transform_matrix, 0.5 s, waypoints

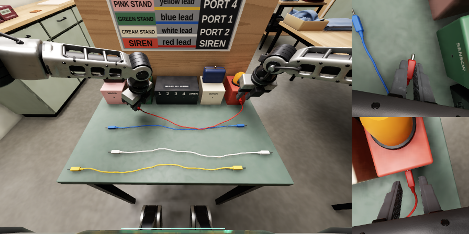R 536 -288 79, 34 -2 -94, -5 -100 0, 28. L 493 166 61, 16 30 -94, 88 -48 0, 11. Base. Head 0 50. Camera 117 0 447, 64 0 -77, 0 -100 0
right matrix: 0.939 -0.048 0.341 0.536 -0.045 -0.999 -0.017 -0.288 0.341 0.001 -0.940 0.079; gripper: 0.028
left matrix: 0.447 0.880 0.161 0.493 0.827 -0.476 0.300 0.166 0.340 -0.001 -0.940 0.061; gripper: 0.011
base: 0.000 0.000 0.000
head: 0.001 0.879

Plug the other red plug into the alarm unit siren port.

right matrix: 0.930 -0.147 0.338 0.523 -0.138 -0.989 -0.051 -0.287 0.342 0.000 -0.940 0.088
left gripper: 0.000
